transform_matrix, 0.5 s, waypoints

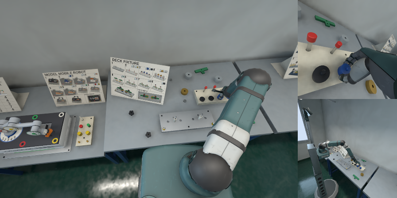R 609 -351 50, 0 0 -100, 83 -56 0, 32, tips 15 23 124, 24 70 125, 6 70 125. Base. Head 2 58. Camera 9 175 947, 53 2 -85, 3 -100 0
matrix: 0.559 0.829 0.004 0.609 0.829 -0.559 -0.002 -0.351 0.001 0.005 -1.000 0.050; gripper: 0.032; thumb: 0.015 0.023 0.124; index: 0.024 0.070 0.125; middle: 0.006 0.070 0.125
base: 0.000 0.000 0.000
head: 0.032 1.013

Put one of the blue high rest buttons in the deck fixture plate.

matrix: 0.559 0.829 0.004 0.608 0.829 -0.559 -0.003 -0.352 0.000 0.005 -1.000 0.052; gripper: 0.017; thumb: 0.017 0.044 0.119; index: 0.022 0.057 0.122; middle: 0.006 0.059 0.122
head: 0.032 1.011
